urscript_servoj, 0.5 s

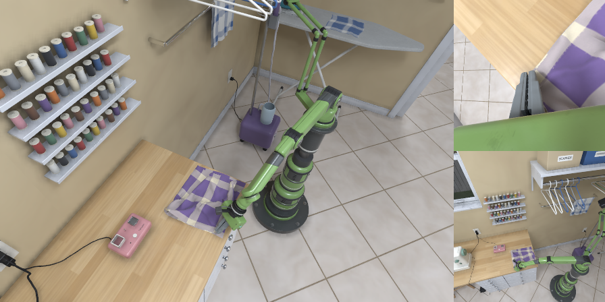R joints -30 86 33 -31 32 -153, 640 320 780, 58 13 -80, 21 -98 0, 1. Camera 816 718 1866, -26 -56 -78, -94 35 6
servoj([-0.5238, 1.5026, 0.5729, -0.5465, 0.5583, -2.6645])
rq_move(252)

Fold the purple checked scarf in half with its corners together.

servoj([-0.5375, 1.5513, 0.4998, -0.5525, 0.5922, -2.6700])
rq_move(254)
